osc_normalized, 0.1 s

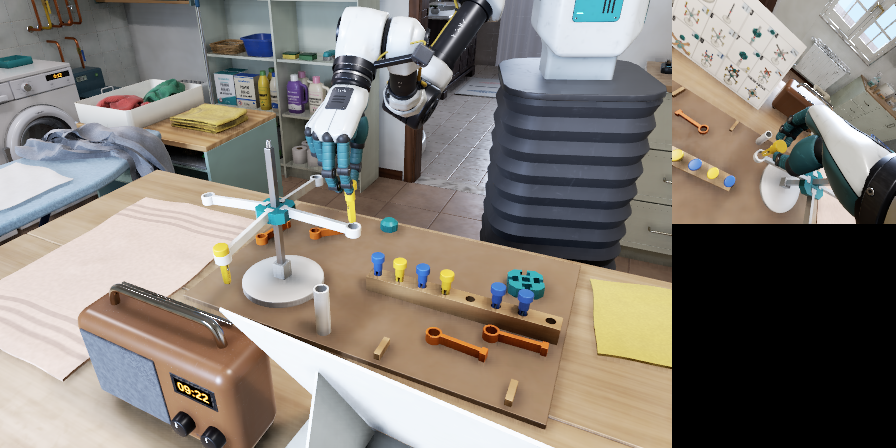R 549 -410 239, 3 4 -100, 97 -25 2, 15, tips 15 31 124, 23 63 125, 6 61 126, -10 43 55, -22 42 51. Base. Camera 1223 -265 553, -85 -21 -49, -22 97 -4

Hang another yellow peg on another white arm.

[-0.006, -0.011, -0.004, 0.049, -0.021, 0.000, 0.99, 0.000, 0.000, 0.000, 0.000, 0.000, 0.000, 0.000, 0.000, 0.000, 0.000, 0.000, 0.000, 0.000, 0.000, 0.000, 0.000, 0.000, 0.000]
